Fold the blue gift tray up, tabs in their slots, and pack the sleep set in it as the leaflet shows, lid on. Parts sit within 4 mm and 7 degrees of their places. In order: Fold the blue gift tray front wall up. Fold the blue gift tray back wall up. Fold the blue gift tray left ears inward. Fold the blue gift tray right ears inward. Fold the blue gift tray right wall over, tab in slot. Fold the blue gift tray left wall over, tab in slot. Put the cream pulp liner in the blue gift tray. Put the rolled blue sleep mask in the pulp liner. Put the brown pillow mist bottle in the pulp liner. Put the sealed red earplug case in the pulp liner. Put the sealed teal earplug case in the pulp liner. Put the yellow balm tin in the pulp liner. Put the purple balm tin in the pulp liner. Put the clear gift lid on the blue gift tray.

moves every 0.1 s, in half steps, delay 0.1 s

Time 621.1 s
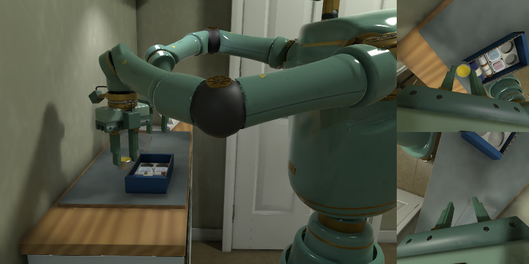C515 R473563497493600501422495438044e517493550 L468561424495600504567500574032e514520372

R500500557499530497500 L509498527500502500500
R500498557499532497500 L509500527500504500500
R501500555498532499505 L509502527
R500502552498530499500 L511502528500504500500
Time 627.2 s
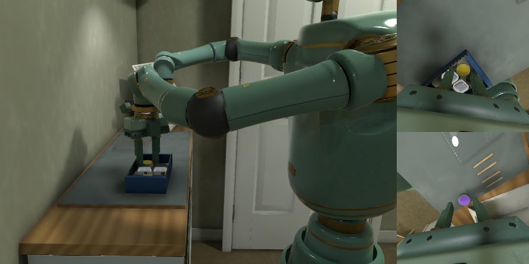C515 R476569557498600501407498536045e540501579 L476574454496600505575500566037e512527394

hold
L502498501
L502494501
L503490499
L503486499
L503482499
L501478498
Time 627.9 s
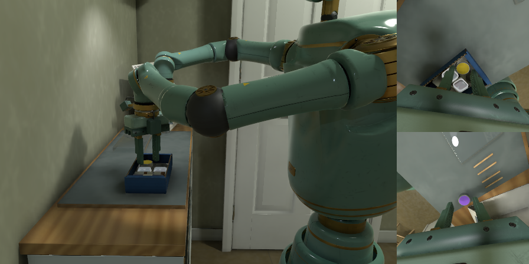C515 R476569557498600501407498536045e540501579 L476572455496600505575500566037e512526394

L500476500
L500478500
L502482501
L501488498
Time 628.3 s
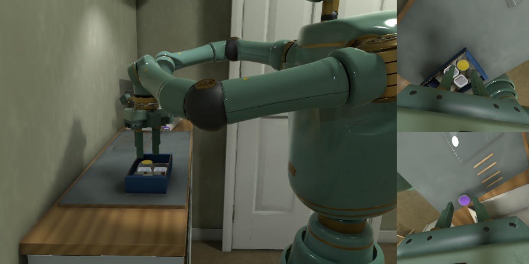C515 R476569557498600501407498536045e540501579 L476567455496600505575500566037e511523394

hold
hold
L501498498
R502500501 L503492488
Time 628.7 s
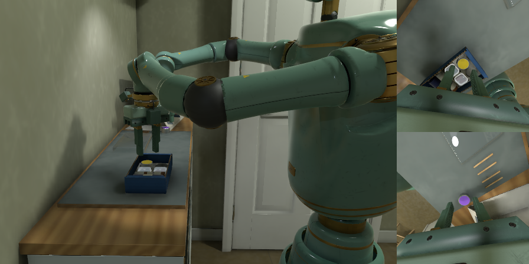C515 R476569557498600501407498536045e540501579 L476566454496600505575500566037e511522393

R502504501 L504484474
R501504503 L504480464500498500500
R501504503 L504480460
R502506501 L504482455
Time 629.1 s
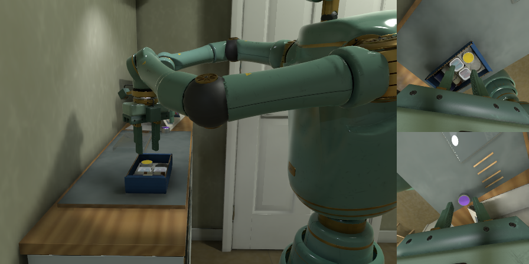C515 R476570557498600501407498536045e540501579 L476563448495600505574500567037e511521388

R502508501 L508482450
R499508502 L507482443
R499506502 L507482436
R502506501 L509484430e517498440
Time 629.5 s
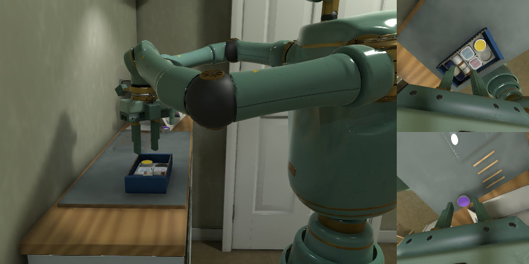C515 R476572557498600501407498536045e540502579 L478559437495600505574500567037e512518377

R502508501500500500503 L509488425
R501508503 L510492424
R501506503 L511492426
R502508501500500500497 L511496429
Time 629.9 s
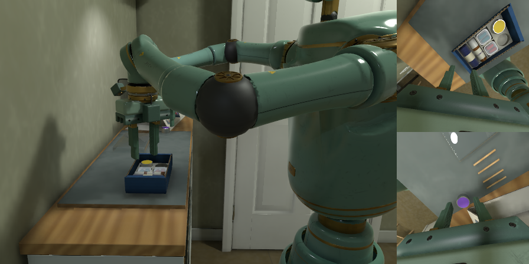C515 R476574558498600501407498536048e540503579 L479556420495600505574500567037e516518364

R502508501 L511500429
R500508500 L511500434
R501508498 L511496438e529504457
R503508499 L510494443
